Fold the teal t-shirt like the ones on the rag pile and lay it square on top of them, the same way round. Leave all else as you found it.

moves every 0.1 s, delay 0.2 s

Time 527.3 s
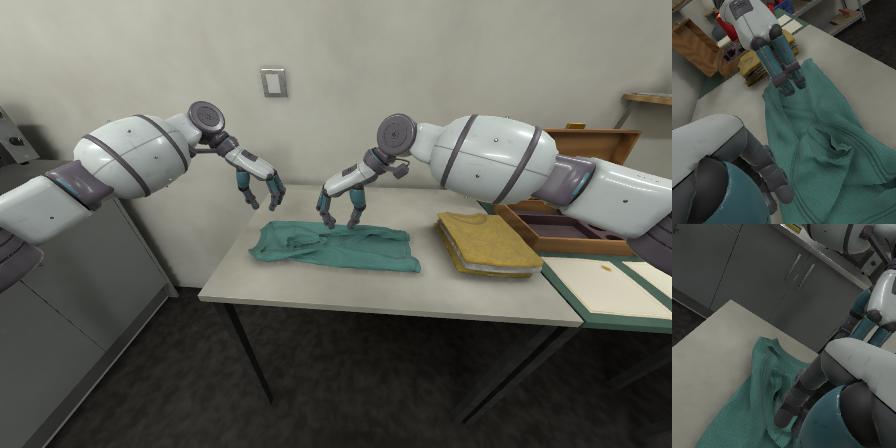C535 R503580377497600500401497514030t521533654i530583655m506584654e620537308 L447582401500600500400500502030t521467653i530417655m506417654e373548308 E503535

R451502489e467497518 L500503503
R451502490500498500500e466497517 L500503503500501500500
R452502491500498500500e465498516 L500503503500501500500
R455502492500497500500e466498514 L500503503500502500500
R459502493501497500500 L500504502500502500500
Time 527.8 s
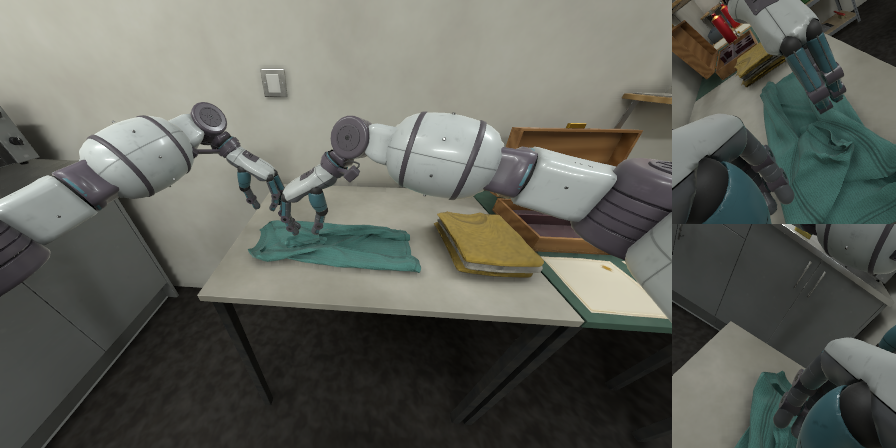C535 R479581372499600499401499510030t521533654i530583655m506584654e604535317 L447583403500600500400500504030t521467653i530417655m506417654e375549309 E503535

R465503495501497500500 L500504502
R470504497500498499500 L501504501500501500500
R476504499 L501504501
R480504499500499500500e482499505 L500505501500501500500
R484505500 L500505501
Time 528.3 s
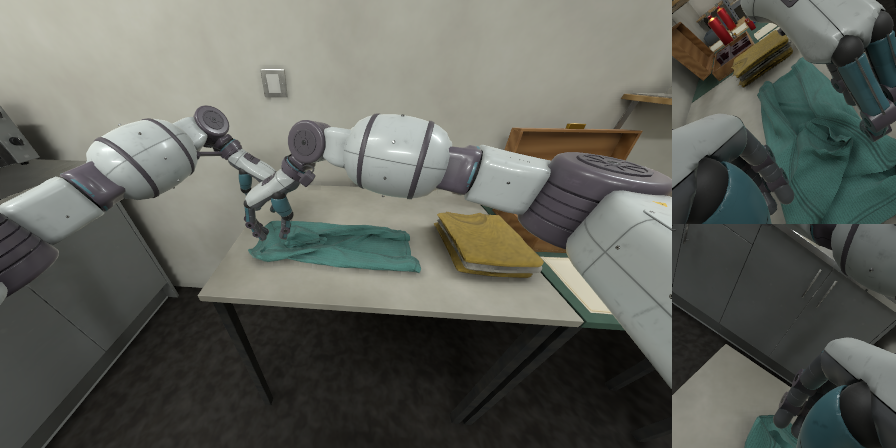C535 R459583369500600499400500505030t521533654i530583655m506584654e588535323 L447585404500600500400500507030t521467653i530417655m506417654e377549311 E503535

R485506500 L500505501
R488508500 L500506501
R489508500 L500506501
R490508500 L500506501
R492508501 L500506500
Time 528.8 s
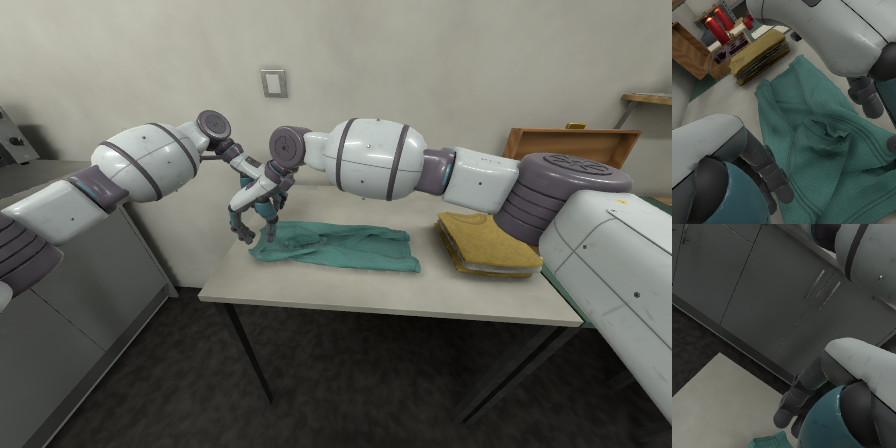C535 R450585369500600499400500505030t521533654i530583655m506584654e580536325 L447588404500600500400500508030t521467653i530417655m506417654e377551311 E503535

R495508501 L500506500
R496507501 L500505500
L500503500
R499502500
hold
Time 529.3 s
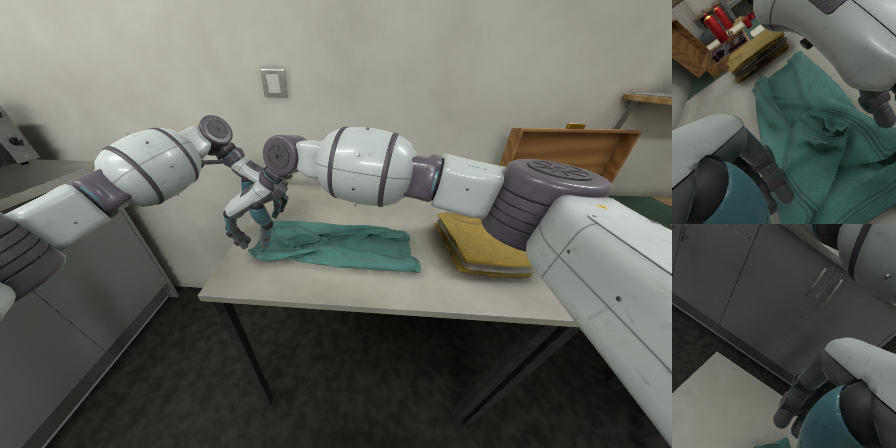C535 R447590369500600499400500505030t521533654i530583655m506584654e577538326 L448590405500600500400500508030t521467653i530417655m506417654e377552311 E503535

L500500500
hold
R500501500 L501502501
R500505500 L502506500
R501510500e501501500 L503510500
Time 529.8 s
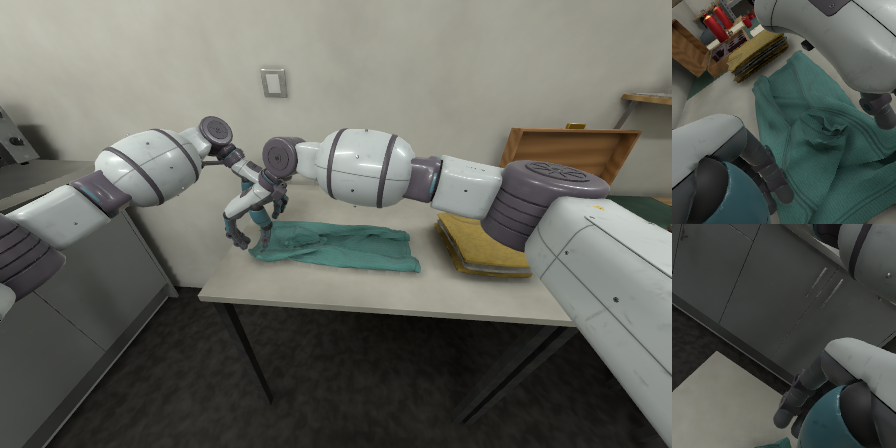C535 R446590369500600499400500505030t521533654i530583655m506584654e577539326 L448591405500600500400500508030t521467653i530417655m506417654e377552311 E503535

R501513500 L503513500
R501513500501500500500 L503513500
R501514500 L504513500500501501500e502502501
R501513500 L504513500
R501511500 L504512500
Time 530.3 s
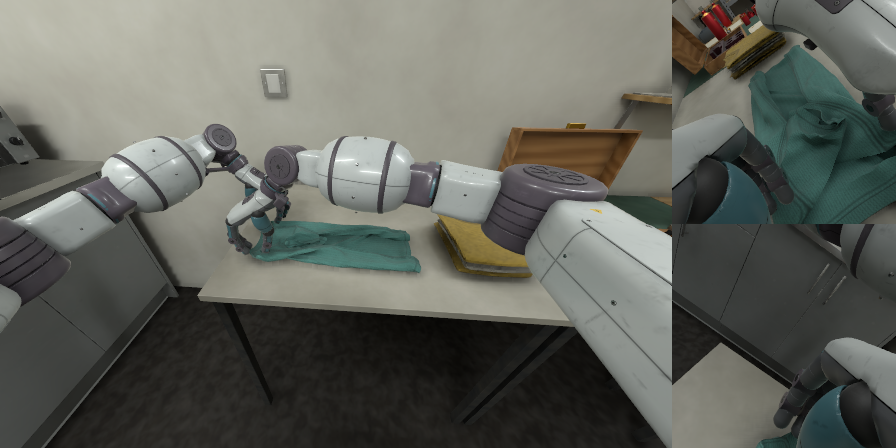C535 R447594369500600500400500504030t521533654i530583655m506584654e577540326 L449595405500600500400500508030t521467653i530417655m506417654e378555311 E503535

R501508500 L502509500
L501505500
R500501500
hold
hold
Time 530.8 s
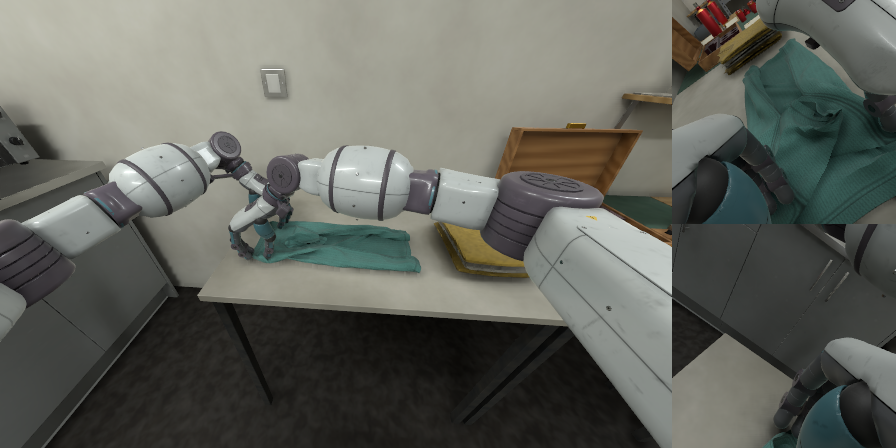C535 R447599369500600500400500504030t521533654i530583655m506584654e577543326 L450601404499600500400499509030t521467653i530417655m506417654e379556311 E503535

R500501500 L500501500
R500503500 L500502500
R500504500 L500503500
R500504500 L500504500
R500504500 L500505500
R500505500 L500505501
